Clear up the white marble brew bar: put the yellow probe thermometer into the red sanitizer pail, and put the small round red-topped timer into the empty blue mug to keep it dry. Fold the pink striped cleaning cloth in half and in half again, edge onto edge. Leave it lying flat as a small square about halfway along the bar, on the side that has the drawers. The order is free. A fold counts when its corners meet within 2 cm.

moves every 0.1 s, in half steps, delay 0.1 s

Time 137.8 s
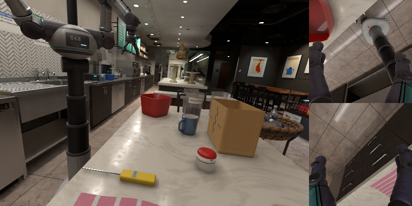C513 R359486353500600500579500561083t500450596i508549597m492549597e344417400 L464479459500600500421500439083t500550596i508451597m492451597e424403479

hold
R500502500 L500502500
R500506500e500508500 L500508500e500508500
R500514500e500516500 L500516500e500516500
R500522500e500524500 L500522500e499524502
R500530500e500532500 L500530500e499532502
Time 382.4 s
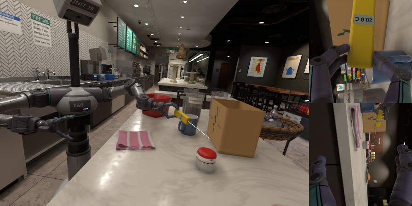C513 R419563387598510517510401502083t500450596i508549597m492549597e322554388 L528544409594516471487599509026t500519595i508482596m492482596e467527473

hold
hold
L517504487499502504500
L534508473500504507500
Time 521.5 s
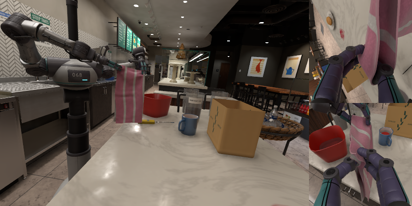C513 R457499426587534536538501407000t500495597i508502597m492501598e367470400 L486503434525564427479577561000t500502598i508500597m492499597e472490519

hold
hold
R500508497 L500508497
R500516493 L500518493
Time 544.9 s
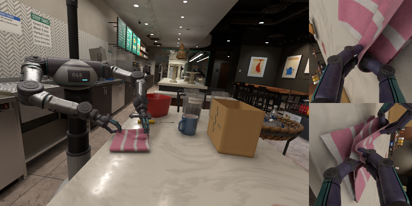C513 R465567399590544495543410497000t500495597i508501597m492501598e373532397 L496566399525559423483581556000t500502596i508498598m492499598e474515480

hold
hold
R499502502500500503500 L500500503
R500504503501502506500 L502502504500502500500
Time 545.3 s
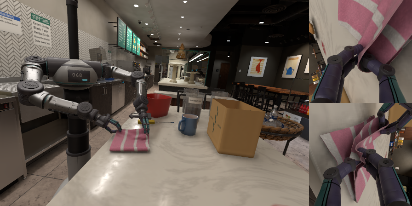C513 R465567399590544495544410497000t500495597i508501597m492501598e374532397 L496567400525559423482581556000t500502596i508498598m492499598e474515480

R502504504500506507500 L502506504502504501500
R501506506500506507500 L501506506
R501508506501506508500 L502508507503502500500
R501508506501508508500 L502508507503504500500
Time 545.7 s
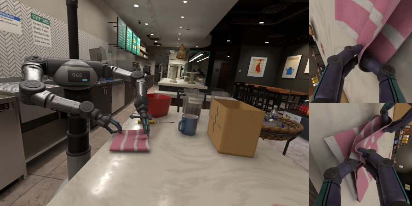C513 R465569400587549491549413495000t500495597i508501597m492501598e375531398 L496568401523560423483580557000t500502596i508498598m492499598e474514480

R501508506501508508500 L502508507502504501500
R501506506501506508500 L502508507502504501500
R499506504501504508500 L501506506
R499504504501504506500e504504505 L499504504503502500500
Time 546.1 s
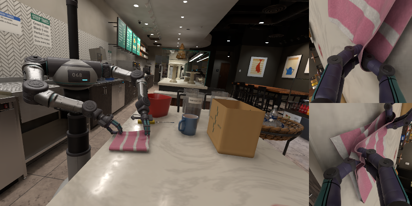C513 R465570401583554488553416492000t500495597i508501597m492501598e377531399 L497570402521561423484579559000t500502596i508498598m492499598e474514479

R500502503
L500500500
R500500500499500502500
hold
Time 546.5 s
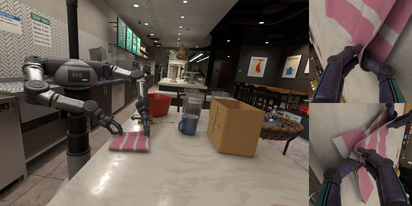C513 R466571401582555487555417491000t500495597i508501597m492501598e377531400 L496570402520562424485579560000t500502596i508498598m492499598e474513479

hold
L500498500497500500500
Lt500487492i500512494m500512493
L500496500496500499500t500497497i500503497m500502497
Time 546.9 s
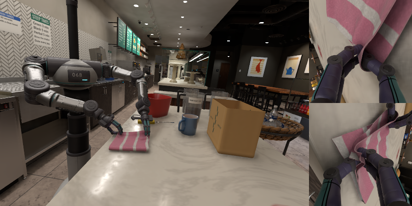C513 R466571401582556487555417491000t500495597i508501597m492501598e378531400 L497570402520561423484579559000t500502596i508498598m492499598e474514479

L500496497t500500499i500501499m500500499
L500494497496500499500t500504500i500496499m500496499
L500494497494500498500t500503501i500498500
L501494498494500498500t500506500i500495499m500494499
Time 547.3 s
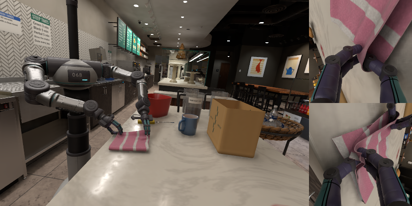C513 R466571401582556487555417491000t500495597i508501597m492501598e378531400 L497569402521558421485582556000t500505596i508496597m492496597e474516481

L500494500496500499500t500504500i500498499m500496499
L498498506496500499500t500507500i500496500m500495500
L496498512494500498500t500504500m500498500
L496498519t500504500i500495501m500496501
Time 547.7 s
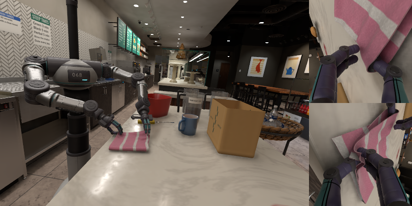C513 R466571401582556487555417491000t500495597i508501597m492501598e378531400 L496568403522555419486584553008t500511596i508492596m492491596e474518484

L495498524496500499500t500501500i500497500m500498500
L494498525t500504500i500494500m500494500
L494496528t500501500i500498500m500498500
L493492530t500504500i500495500m500495500
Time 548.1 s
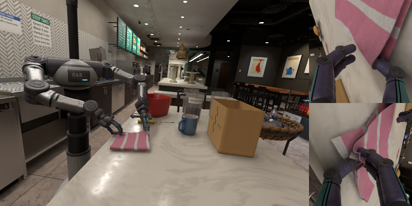C513 R466571401582556487555417491000t500495597i508501597m492501598e378531400 L495568407522553418487585551014t500513596i508488597m492488596e475520490

L493488530t500504500i500495500m500495500
L494476528504500501500e506484532
L494468528506500502500t500503500e508470526
L494468525506500502500e507468520
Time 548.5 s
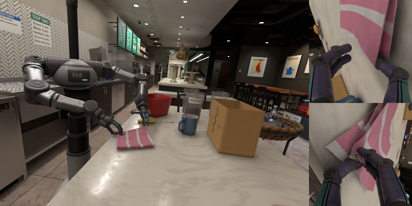C513 R466571401582556487555417491000t500495597i508501597m492501598e378531400 L494563414522555419486583553023t500518596i508483597m492483597e477517498

L496474519506500502500e504474518
L497486510e502486511
hold
hold
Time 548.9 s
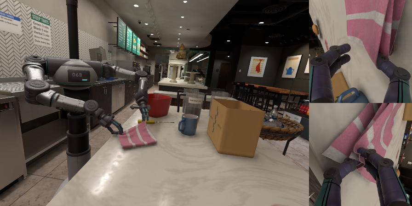C513 R466571402582556487555417491000t500496597i508501597m492501598e378531400 L493560416521557421485582555025t500519596i508483597m492483597e477513501

L502498501
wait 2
Le502482494
Le503470490
Lt500499499e502468487
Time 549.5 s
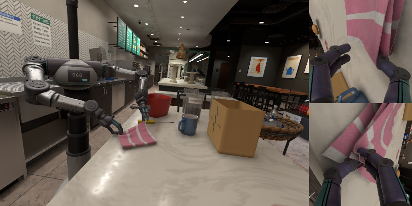C513 R466571402582556487555417491000t500496597i508501597m492501598e378531400 L493560416521557421485582555025t500519596i508483597m492483597e478510500

Le502470484
L503498502e502472484
Re500498500 Lt500499500e499474484
Le499478482
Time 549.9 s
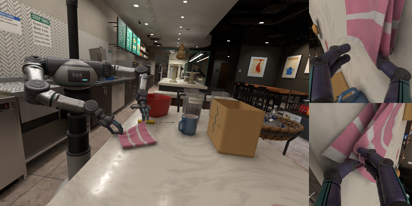C513 R466571402582555487555417491000t500496597i508502597m492501598e378531400 L493560416521557421485582555025t500519596i508483597m492483597e478505496

Lt500498500e497476483
L503498500e497480483
Le496478485
Le496478482
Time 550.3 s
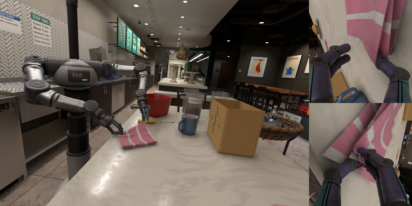C513 R466571402582555487555417491000t500496597i508502597m492501598e378531400 L493560416521557421485582555024t500518596i508483597m492483597e477501493

Le494476481
L502498501500500497500e494478478
L502500501501500498500e490472473
L501502498507500498500e486468462
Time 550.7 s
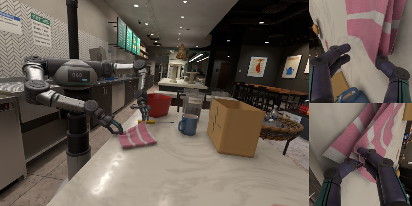C513 R466571402582555487555417491000t500496597i508502597m492501598e378531400 L493560416521557421485582556024t500518596i508483597m492483597e476496488

L501504498515500496500
L501508496526498494500
L501512496533496492500
L500512493536496492500
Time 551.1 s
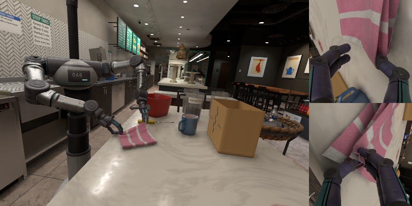C513 R466571402582556487555417491000t500496597i508502597m492501598e378531400 L493562416524569432487572568023t500517596i508483597m492483597e471489477

L500510493535498493500t500501500
L499510494535498493500
L499510494533496492500
L500510493535494493500t500502500
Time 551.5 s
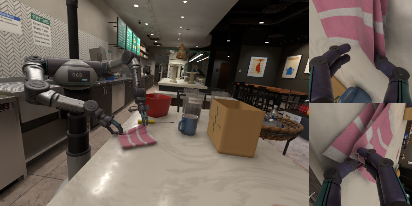C513 R466571401582556487555417491000t500496597i508501597m492501598e378531400 L493565415529583452488553584023t500517596i508483597m492483597e461486463

L499512494535494496500
L499512494534492498500
L500512493534490498500
L500512493534490498500
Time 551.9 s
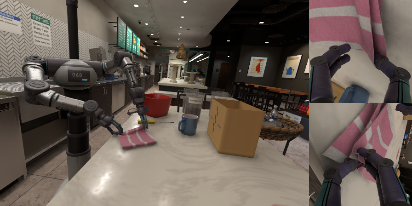C513 R466571401582556487555417491000t500496597i508501597m492501598e378531400 L493568414532591473484534593024t500518596i508483597m492483597e455488455

L499512494534492498500t500501501
L501512496533492499500
L501512496533490499500
L501510496527492500500
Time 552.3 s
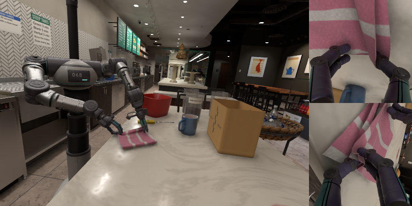C513 R466571401582556487555417491000t500496597i508501597m492501598e378531400 L493571413534594501477507597025t500518596i508483597m492483597e449500448

L501506498522494504500
L500502500513496502500
L500500500504498501500
L500500500
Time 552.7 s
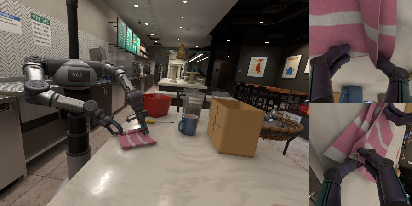C513 R466571401582556487555417491000t500496597i508501597m492501598e378531400 L493571413532594512474497596025t500519597i508482597m492483597e449509448

Lt500500499
Lt500501499i500499500m500499500
L500500503t500502499
L499500504t500502500i500498500m500498500
L499500504t500504500i500495500m500497500
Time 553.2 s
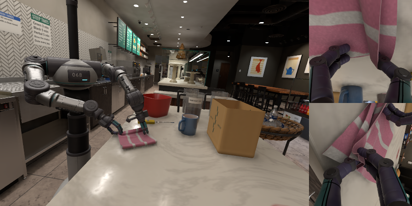C513 R466571401582556487555417491000t500496597i508501597m492501598e378531400 L493571413532594512474497596027t500520596i508482596m492482597e449508448

L498500506
L498500506t500506500i500493500m500495500
L498500506t500504501i500495501m500498500
L498500506t500508501i500492501m500495500
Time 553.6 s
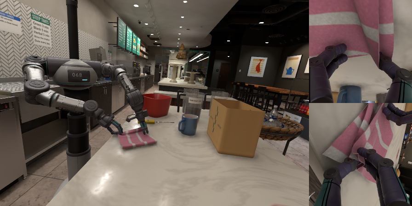C513 R466571401582556487555417491000t500496597i508501597m492501598e378531400 L493572414532594512474497596033t500522595i508478596m492478597e449506448

L498500506503500500500t500506501i500495501m500498500
L500500507t500511500i500491500m500495500
L500500507t500508500i500494500m500499500
L500500507t500512500i500490500m500497500
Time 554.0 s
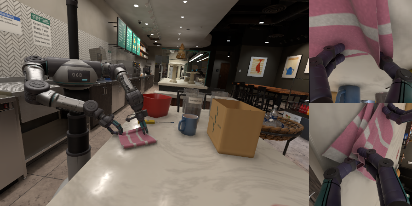C513 R466571401582556487555417491000t500496597i508501597m492501598e378531400 L493571415532594513474496596040t500525596i508474597m492474597e449504448

L500500507t500509500i500493500m500499500
L500500507t500513499i500490500m500496500
L500500510t500511500i500493500m500499500
L500500510502498501500t500515499i500491500m500496500
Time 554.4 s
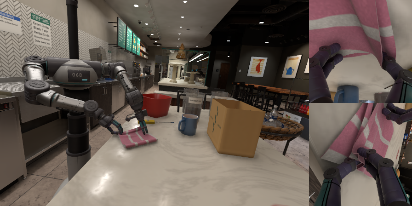C513 R466571402582556487555417491000t500496597i508502597m492501598e378531400 L492571416532594513474496596047t500528596i508469597m492472597e448502448

L501500508t500512499i500494500m500498500
L501500508t500516498i500492499m500495500
L501500508
L501500508t500519497i500490498m500494500
